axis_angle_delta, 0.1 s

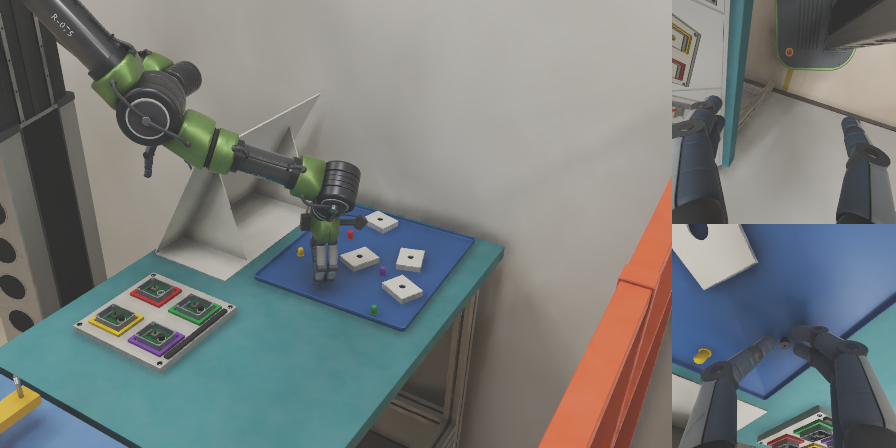R 524 3 886, -6 -5 -100, 51 -86 1, 18, tips 0 -18 146, 12 17 146, -12 17 147. L 101 220 945, 12 -1 -99, -99 9 -12, 126, tips 0 75 145, 12 -74 147, -12 -74 147. Base. Camera 872 -1138 1695, -23 83 -50, 96 27 1

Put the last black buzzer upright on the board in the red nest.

right position: 0.0 -0.1 1.0; rotation: 0.02 -0.99 -0.12 4.1; gripper: 1.9; thumb: 0.0 0.0 0.0; index: 0.0 0.1 0.0; middle: 0.0 0.0 0.1
left position: 0.0 0.0 0.0; rotation: 0.74 -0.68 0.02 0.1
base: 0.0 0.0 0.0
